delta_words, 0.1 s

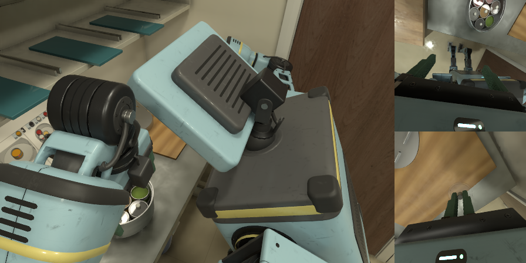R 47 621 1075, 0 100 1, 79 -1 61, 13. L -94 376 290, 6 98 20, 32 -21 92, 110. Base. Camera 1582, 2 63 78, 100 -4 0

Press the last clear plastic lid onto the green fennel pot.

R left 17 up 7 near 47 tipaway 0 close 6 L right 0 B500500500
